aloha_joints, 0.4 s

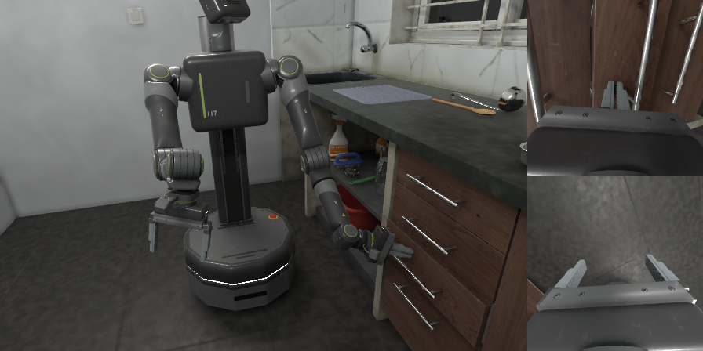R joints 53 4 61 -5 -110 27, 671 -206 662, 7 -21 -98, -35 -92 17, 110. L joints 34 8 26 -69 -68 30, 588 465 457, 21 92 -33, 0 -34 -94, 4. Torso joints 467. Camera 1353 -128 1120, -90 18 -40, 21 98 -5
[0.596, 0.136, 0.453, -1.209, -1.190, 0.531, 0.04, 0.934, 0.062, 1.064, -0.090, -1.925, 0.474, 1.00, 0.467]

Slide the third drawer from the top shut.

[0.611, 0.159, 0.412, -1.205, -1.161, 0.551, 0.06, 0.934, 0.062, 1.063, -0.089, -1.925, 0.474, 1.00, 0.467]
